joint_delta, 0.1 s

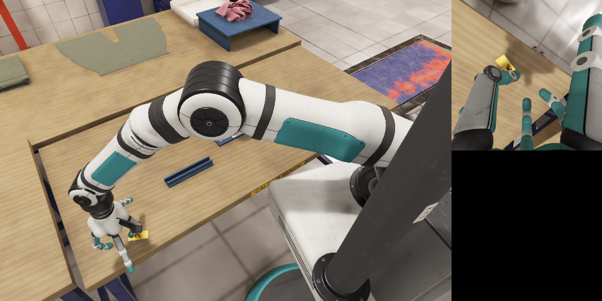R joints -66 67 70 0 43 -18, 325 593 72, 0 0 -100, 10 99 0, 49, tips 0 -33 147, 112 -37 130, 19 26 147, -19 26 147, -113 -37 129. Torso joints 805. Base. Camera -167 412 892, 64 -20 -74, -32 -95 -2

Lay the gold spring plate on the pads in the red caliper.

R516479536500486505501t500500500i499500501m500500500r500500500l499500499 B500500500
